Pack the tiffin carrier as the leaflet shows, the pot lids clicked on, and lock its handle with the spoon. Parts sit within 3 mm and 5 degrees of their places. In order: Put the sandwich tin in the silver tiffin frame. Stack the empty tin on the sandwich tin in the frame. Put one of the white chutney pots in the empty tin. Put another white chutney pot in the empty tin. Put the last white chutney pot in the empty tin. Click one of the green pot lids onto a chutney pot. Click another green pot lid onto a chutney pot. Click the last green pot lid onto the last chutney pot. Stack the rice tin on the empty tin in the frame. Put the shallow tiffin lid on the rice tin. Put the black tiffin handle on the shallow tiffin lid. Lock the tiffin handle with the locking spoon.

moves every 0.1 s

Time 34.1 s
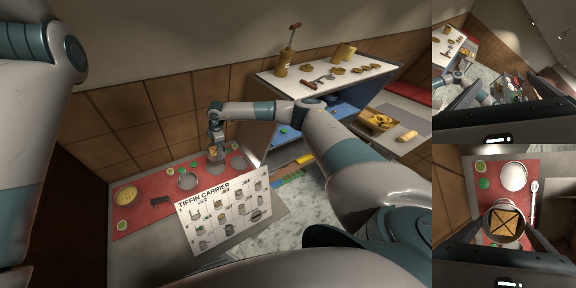C549 R503664383500600500525500403114e581580354 L507460310597525501520423440128e427523323 E485548

R498523499
R499527499
R500529499
R500529498
R500527498
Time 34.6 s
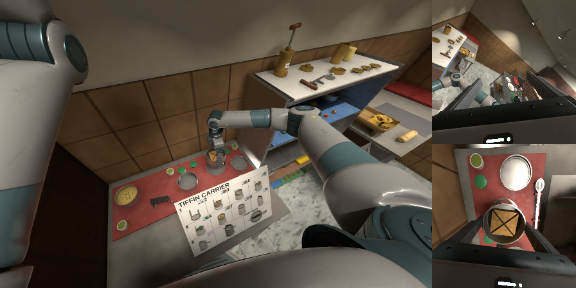C549 R502676383500600500525500403114e579587353 L507460310597525501520423440128e427523323 E485548

R499527498
R499528498
R499529498
R499528498
R499523498
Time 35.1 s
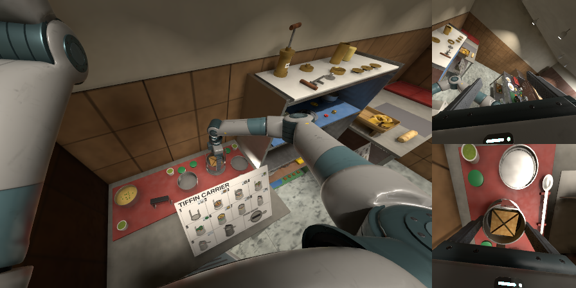C549 R502688382500600500525500403114e577593351 L507460310597525501520423440128e427523323 E485548

R499517498
R500509499
hold
hold
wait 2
R500499499
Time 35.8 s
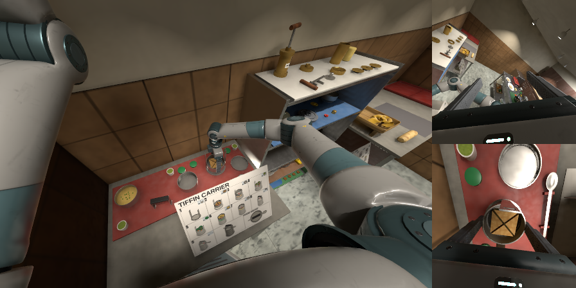C549 R502692382500600500525500403114e576596351 L507460310597525501520423440128e427523323 E485548

R500500499
R500501499
R499502499
R499502499501499500500
R499502499
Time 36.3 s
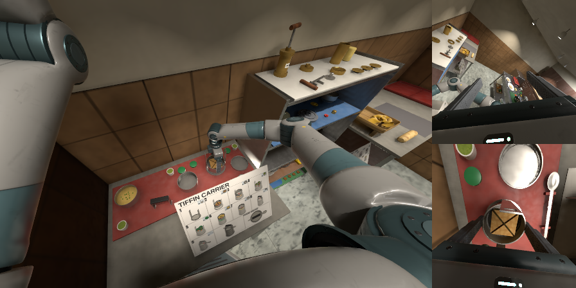C549 R502694383500600500525500403114e576597350 L507460310597525501520423440128e427523323 E485548

R500502499
R500502499500500500500
R500502499
R499502499
R499502498
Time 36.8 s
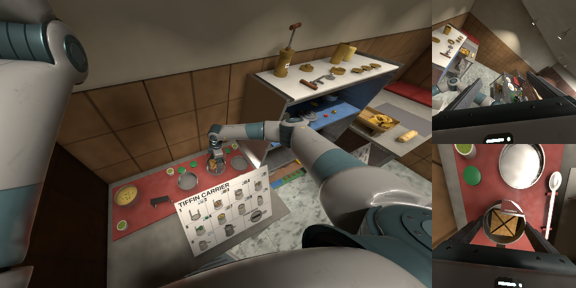C549 R502695383500600500526500403114e575597350 L507460310597525501520423440128e427523323 E485548

R499502498
R499502498
R499502499
R500502499
R500503499
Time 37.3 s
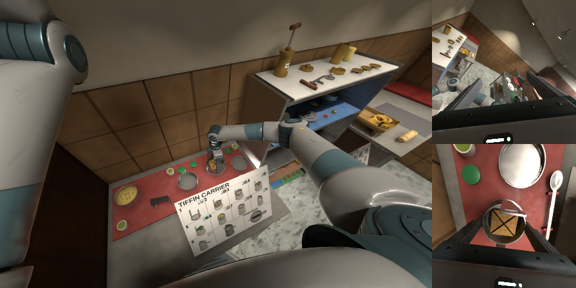C549 R502696383501600500526500403114e574598350 L507460310597525501520423440128e427523324 E485548

hold
R500498499
hold
hold
hold
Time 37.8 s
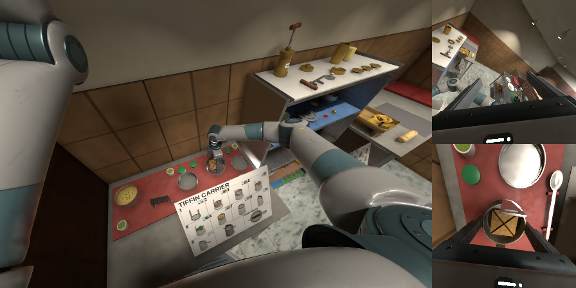C549 R502696383501600500525500403114e575598350 L507460310597525501520423440128e427524323 E485548

hold
hold
R500499499500500500515
hold
hold
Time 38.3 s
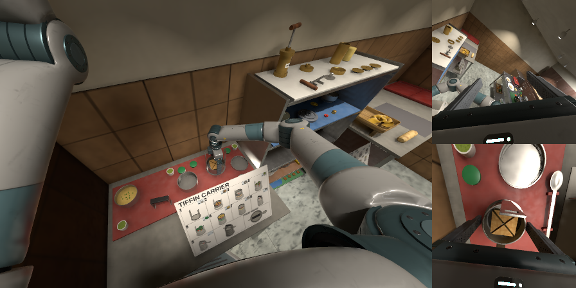C549 R502696383500600500526500403128e575598350 L507460310597525501520423440128e427523324 E485548

hold
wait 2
R500490498
R499481499
R498471499
R497466498
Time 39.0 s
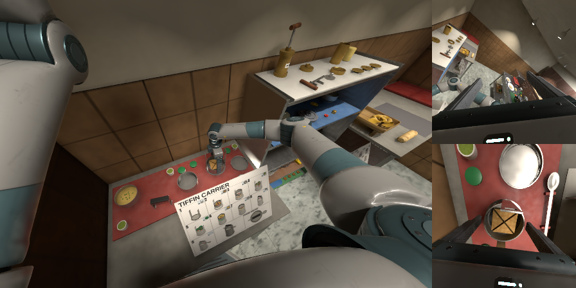C549 R502693383500600500526500403128e576596351 L507460310597525501520423440128e427523323 E485548

R495467497
R493471495
R486477491
R478481486
R468484482
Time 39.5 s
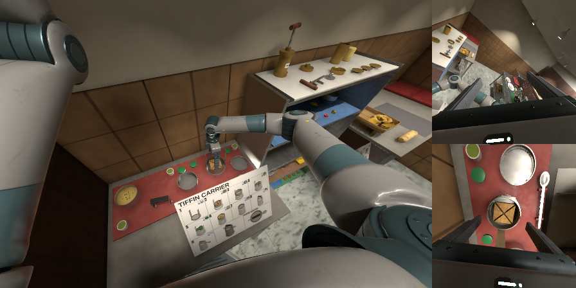C549 R498681381500600500525500403128e575591353 L507460310597525501520423440128e427523324 E485548

R462488479
R464492480
R471495484
R482496490
hold
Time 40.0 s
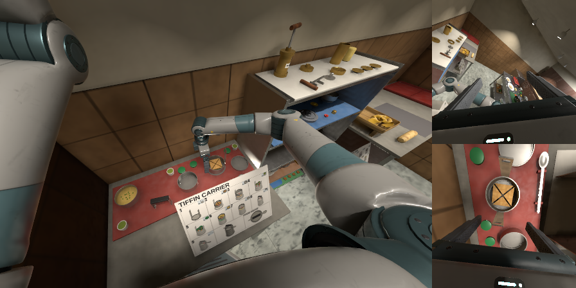C549 R485677374501600500526500403128e566591354 L507460310597525501520423440128e428523324 E485548

hold
hold
hold
hold
R492500491
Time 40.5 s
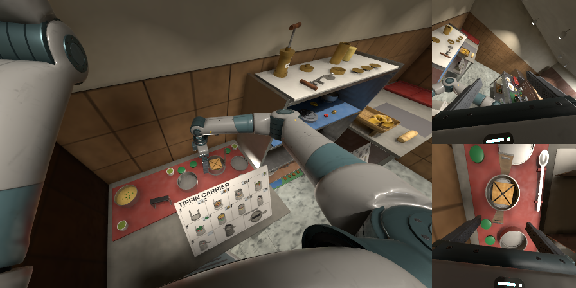C549 R484677374500600500526500403128e565591354 L507460310597525501520423440128e427523324 E485548

R483500483
R472501473
R466502468
R464503466
R467505468
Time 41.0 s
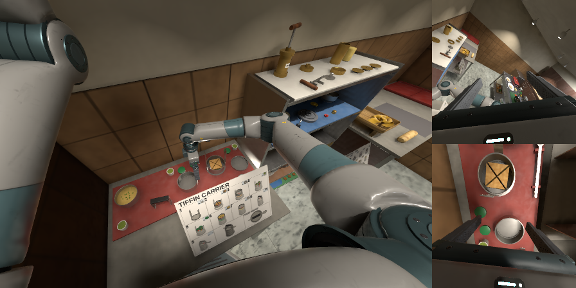C549 R472678363500600500526500403128e556593353 L507460310597525501520423440128e428523324 E485548

R471506473
R476509477
R480515482
R484522485
R489525489
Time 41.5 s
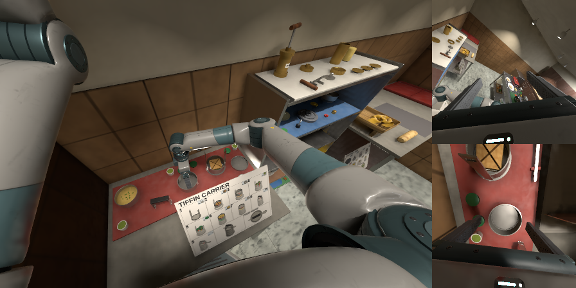C549 R463684355501600500526500403128e546598351 L507460310597525501520423440128e428523324 E485548

R494524494
R497516496
hold
R500502499
hold
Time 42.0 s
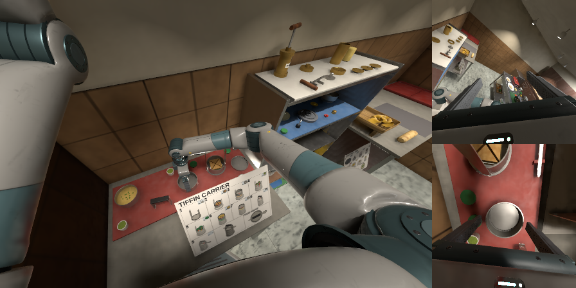C549 R462690354501600500525500403128e544601349 L507460310597525501520423440128e428523324 E485548

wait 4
R501499499
hold
hold
R501506499501501500500
R502513499
R502519499
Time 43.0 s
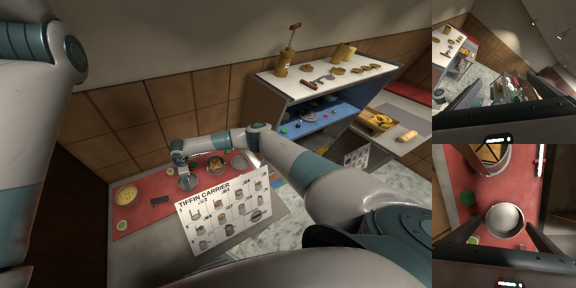C549 R462692354500600501525501403128e544602348 L507460310597525501520423440128e428523324 E485548

R501519500
R501513500
hold
hold
hold
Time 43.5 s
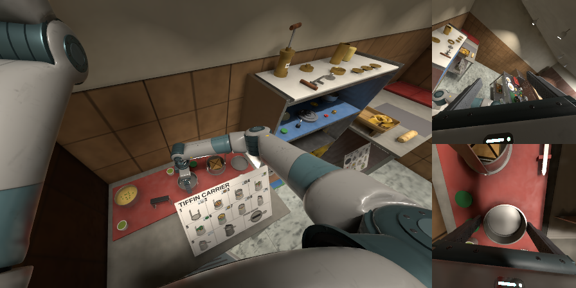C549 R462697354501600501525501403128e543605347 L507460310597525501520423440128e428523324 E485548

hold
R500499499500500500476
hold
hold
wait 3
R500490498
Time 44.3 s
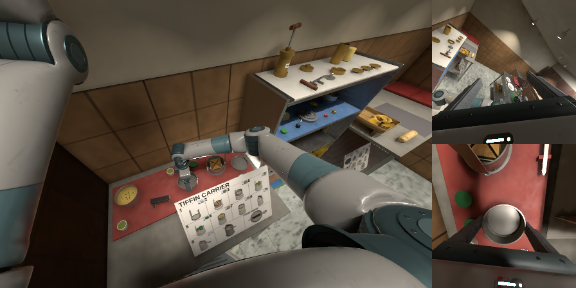C549 R462697354501600501525501403113e543605347 L507460310597525501520423440128e428523324 E485548

R500479497
R499465497
R500456498
R501451498499499500500
R502450499
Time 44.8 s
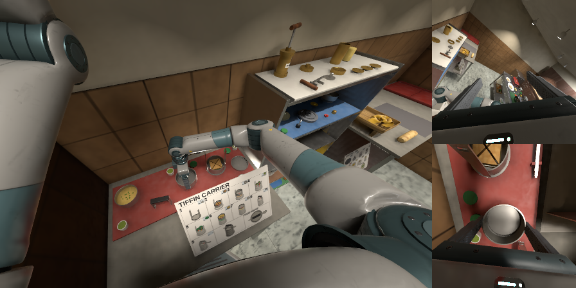C549 R462684354500600501525501403113e545598350 L507460310597525501520423440128e428523324 E485548

R503447502
R506445507
R510445513
R513447517
R517455520
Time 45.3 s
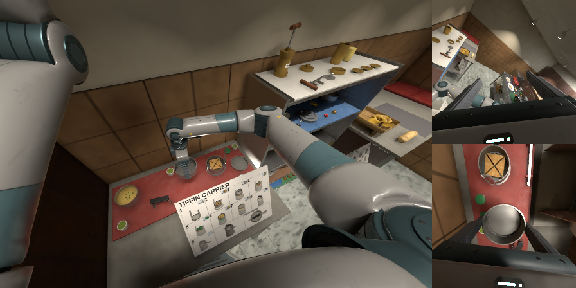C549 R464664357500600500526500403113e549586355 L507460310597525501520423440128e428523324 E485548

R520464522
R523478522
R526488521
R530494521
R534496522
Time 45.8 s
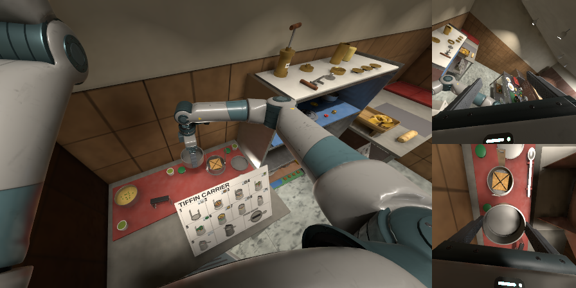C549 R473653366500600500526500403113e559580357 L507460310597525501520423440128e428523324 E485548

R539497523
R544498524
R549499526
R551500526
R545500522
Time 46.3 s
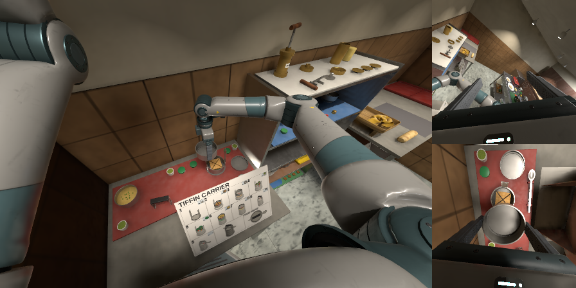C549 R490653376500600500526500403113e575578356 L507460310597525501520423440128e427523323 E485548

R535500516
R521500509
hold
hold
hold
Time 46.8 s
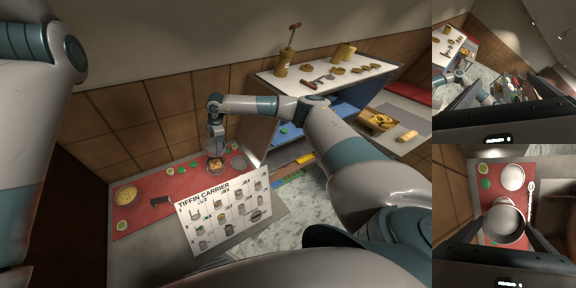C549 R502653382500600500526500403113e582578355 L507460310597525501520423440128e427523323 E485548

hold
hold
hold
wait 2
R498498498
hold
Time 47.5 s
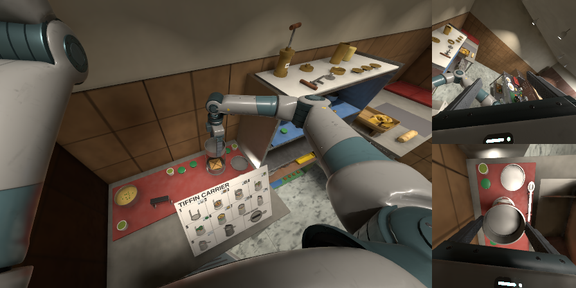C549 R502653382500600500526500403113e582578355 L507460310597525501520423440128e427523323 E485548

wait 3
R500499499
R500501500
R501503501
R501505501
R500505501
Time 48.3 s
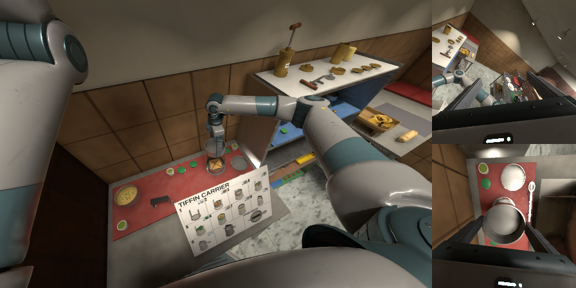C549 R502654382500600500526500403113e582578355 L507460310597525501520423440128e427523323 E485548

R500506500
R499506500
R499506499
R499506499
R500506498
